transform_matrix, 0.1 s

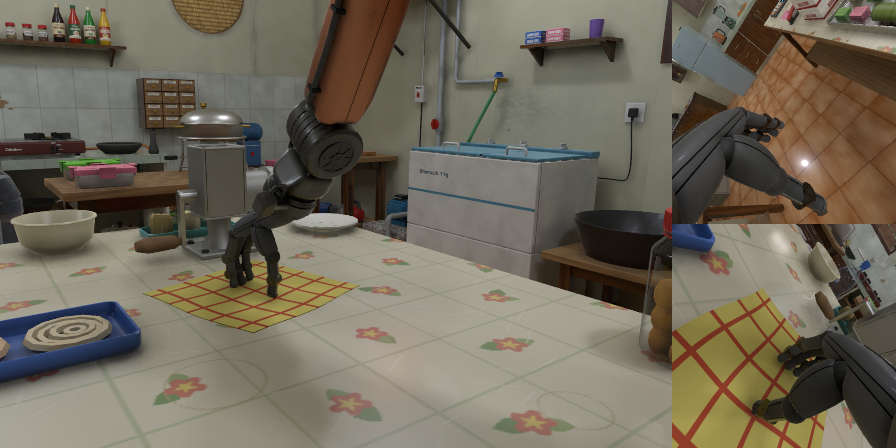R 147 -760 12, 0 0 -100, 30 -95 0, 51, tips 12 7 105, 18 71 105, 3 71 105, -10 71 102. L 614 -6 242, 0 0 -100, -100 0 0, 81, tips 13 10 103, 18 -89 104, 3 -89 105, -11 -90 102. Camera 436 -160 232, -56 -80 -21, -82 57 1
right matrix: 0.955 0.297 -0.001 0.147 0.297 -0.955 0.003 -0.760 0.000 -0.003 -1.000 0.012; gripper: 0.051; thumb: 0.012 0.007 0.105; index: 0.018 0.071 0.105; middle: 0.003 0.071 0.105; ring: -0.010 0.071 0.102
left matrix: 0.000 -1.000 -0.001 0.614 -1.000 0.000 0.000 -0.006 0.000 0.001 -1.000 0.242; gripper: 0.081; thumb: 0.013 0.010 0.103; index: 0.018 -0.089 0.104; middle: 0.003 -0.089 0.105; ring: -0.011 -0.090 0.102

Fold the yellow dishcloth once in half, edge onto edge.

right matrix: 0.955 0.297 -0.003 0.146 0.297 -0.955 0.009 -0.760 0.000 -0.009 -1.000 0.010; gripper: 0.042; thumb: 0.012 0.012 0.105; index: 0.018 0.066 0.105; middle: 0.003 0.066 0.105; ring: -0.010 0.066 0.102
left matrix: 0.000 -1.000 0.000 0.614 -1.000 0.000 0.000 -0.006 0.000 0.000 -1.000 0.242
